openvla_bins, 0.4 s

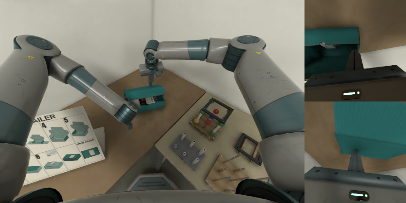R -13 -119 736, -6 44 90, -97 20 -16, 0. L -153 0 686, -20 -18 96, -94 30 -13, 2. Base. Head -2 50. Camera 626, 0 -64 -77

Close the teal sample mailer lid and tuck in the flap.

128 128 128 128 128 128 5 128 128 126 129 127 128 34 128 128 128 128 128
